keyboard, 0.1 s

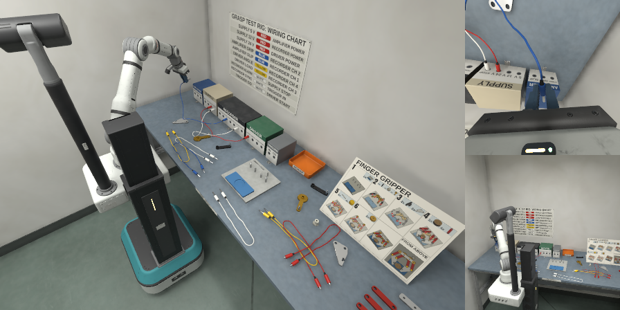R -311 803 1602, 21 94 27, -80 0 61, 12. Base. Camera 1015, 0 68 73, 100 -1 0

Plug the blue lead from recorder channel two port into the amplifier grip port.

> a1 f27 w7 e3 x12
